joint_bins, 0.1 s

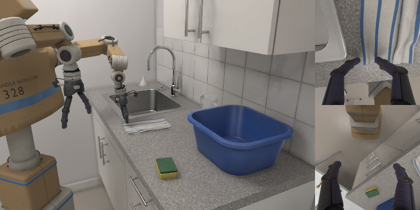R joints 115 -16 -90 87 -84 24 105, 281 38 197, 0 0 -100, 0 100 0, 126, tips 0 -74 146, 0 74 147. L joints 104 75 -122 128 -73 -16 -89, 269 434 31, 9 7 -99, 64 -77 0, 35, tips 0 26 146, 0 -26 147. Torso joints 587. Camera 892 -703 567, -34 88 -34, 93 36 -1

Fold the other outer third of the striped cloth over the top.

128 128 128 128 128 128 128 255 128 128 128 128 128 128 125 126 127 127 130 125 129 73 128 128 128 128 128 128 128
